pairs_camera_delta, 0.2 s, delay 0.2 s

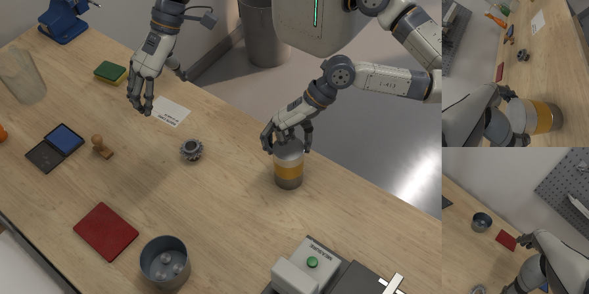R -120 -115 973, 12 60 79, -65 65 -39, 96, tips 15 -12 123, 21 106 124, 4 106 125, -13 107 122, -28 104 102. L 161 2 1075, 8 86 51, 99 1 -16, 68, tips 16 -7 125, 24 -89 125, 6 -90 125, -10 -43 56, -22 -42 51. Camera 995, -12 -60 -79

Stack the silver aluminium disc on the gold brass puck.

R: position x=+0 y=+0 z=+0 | L: position x=+0 y=+0 z=+0 rotation rx=+0.0 ry=-0.1 rz=+0.1 grip=-9 thumb thumb_x=+0 thumb_y=-2 thumb_z=+0 index index_x=+0 index_y=+1 index_z=+0 middle middle_x=+0 middle_y=+1 middle_z=+0 ring ring_x=+0 ring_y=+0 ring_z=+0 little little_x=+1 little_y=+1 little_z=+1
